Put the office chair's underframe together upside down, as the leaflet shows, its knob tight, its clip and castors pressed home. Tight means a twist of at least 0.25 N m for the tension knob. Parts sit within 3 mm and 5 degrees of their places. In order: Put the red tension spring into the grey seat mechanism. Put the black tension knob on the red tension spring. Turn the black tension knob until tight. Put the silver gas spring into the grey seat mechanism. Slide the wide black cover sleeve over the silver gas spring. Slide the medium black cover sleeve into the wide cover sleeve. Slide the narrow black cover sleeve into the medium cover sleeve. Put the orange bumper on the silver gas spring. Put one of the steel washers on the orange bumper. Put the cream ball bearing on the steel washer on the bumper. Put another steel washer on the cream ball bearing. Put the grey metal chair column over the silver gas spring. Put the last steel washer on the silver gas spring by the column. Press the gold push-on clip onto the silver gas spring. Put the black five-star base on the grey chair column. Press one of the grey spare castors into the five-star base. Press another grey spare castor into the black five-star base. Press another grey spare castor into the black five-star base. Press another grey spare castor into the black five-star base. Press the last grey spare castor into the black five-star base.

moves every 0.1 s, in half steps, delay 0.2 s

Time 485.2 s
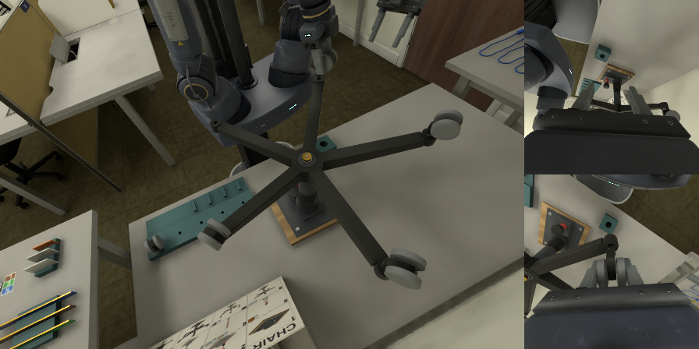C553 R525595408516599493552497585043e443509401 L570599432459582460571501429062e536512491

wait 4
R498502500
R498504500
R496504499
R496504501
R496506501
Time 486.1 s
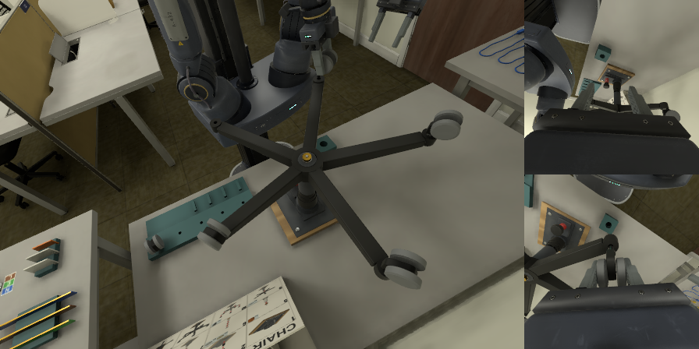C553 R525596408516599493552497585043e443509401 L570599432459582460571501429062e536512491

R498508502
R498508500
R496508499
R496510501
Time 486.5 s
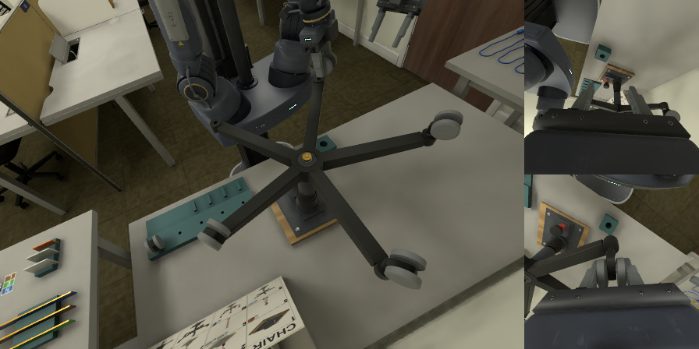C553 R525598408516599493552497585043e444509401 L570599432459582460571501429062e536512491

R496512501
R496512501
R496512501
R496508499
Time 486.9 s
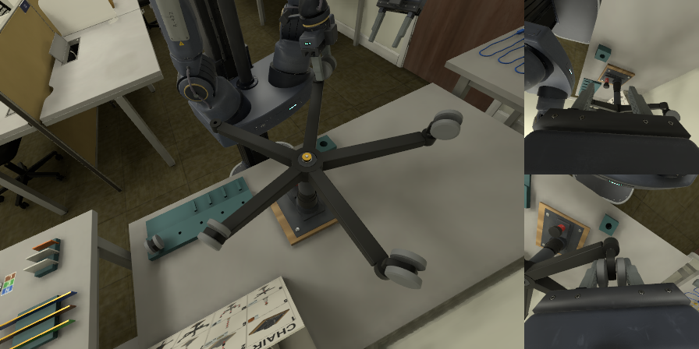C553 R524601408516599494552497585043e445510401 L570599432459582460571501429062e536512491

R496504499
R496502499
hold
hold
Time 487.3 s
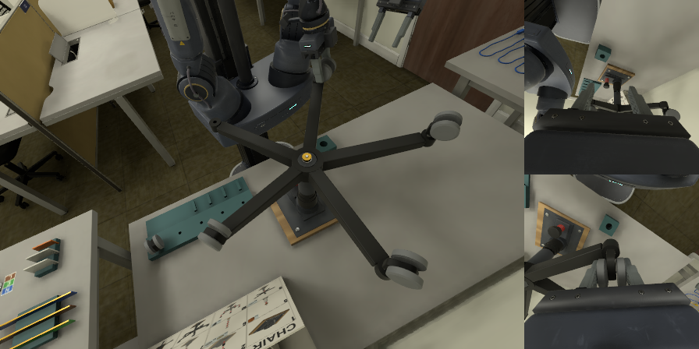C553 R524602408516598493552498585043e445510401 L570599432459582460571501429062e536512491

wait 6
R496504501
R495506503500500502500
R496510509498500502500
R496514511496500499500
R496516513496500499500
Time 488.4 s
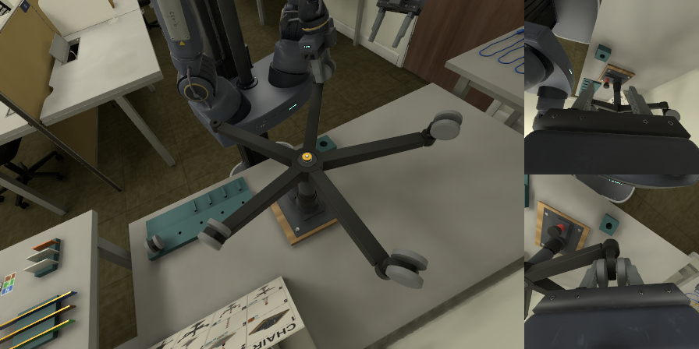C553 R524602409516598492552499586043e446510402 L570599432459582460571501429062e536512491

R497516514496502499500
R497518514494502499500
R497516514496500499500
R496512509498500500500
